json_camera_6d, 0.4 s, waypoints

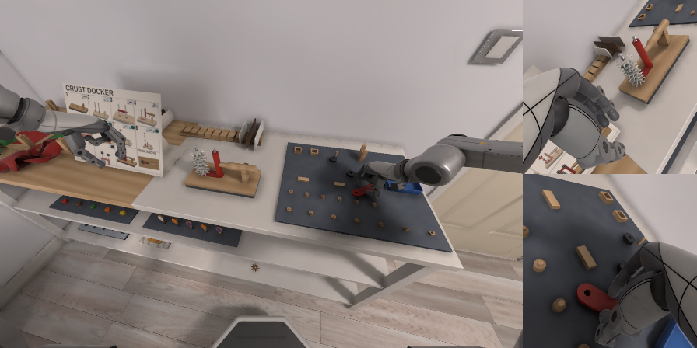R 361 55 655, 0 70 72, -35 -67 65, 10, tips 17 32 123, 18 69 124, 7 48 69, -11 46 62. L -404 -42 498, 0 70 72, -63 56 -54, 30, tips 15 -28 135, 26 -74 136, 7 -74 135, -11 -44 71. Base. Head 0 46. Camera 531, 0 -70 -72
{"right": {"position": [0.361, 0.055, 0.655], "rotation": [-0.938, 0.251, -0.239, -0.347, -0.672, 0.654], "gripper": 0.010, "thumb": [0.017, 0.032, 0.123], "index": [0.018, 0.069, 0.124], "middle": [0.007, 0.048, 0.069], "ring": [-0.011, 0.046, 0.062]}, "left": {"position": [-0.404, -0.042, 0.498], "rotation": [0.780, 0.448, -0.436, -0.625, 0.561, -0.542], "gripper": 0.030, "thumb": [0.015, -0.028, 0.135], "index": [0.026, -0.074, 0.136], "middle": [0.007, -0.074, 0.135], "ring": [-0.011, -0.044, 0.071]}, "base": [0.000, 0.000, 0.000], "head": [0.002, 0.797]}

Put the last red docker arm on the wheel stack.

{"right": {"position": [0.360, 0.051, 0.649], "rotation": [-0.938, 0.251, -0.240, -0.347, -0.672, 0.654], "gripper": 0.000, "thumb": [0.017, 0.040, 0.120], "index": [0.019, 0.062, 0.121], "middle": [0.007, 0.049, 0.068], "ring": [-0.011, 0.046, 0.061]}, "left": {"position": [-0.405, -0.042, 0.498], "rotation": [0.780, 0.448, -0.437, -0.625, 0.562, -0.542], "gripper": 0.030, "thumb": [0.015, -0.028, 0.135], "index": [0.026, -0.074, 0.136], "middle": [0.007, -0.074, 0.135], "ring": [-0.011, -0.044, 0.071]}, "base": [0.000, 0.000, 0.000], "head": [0.003, 0.797]}
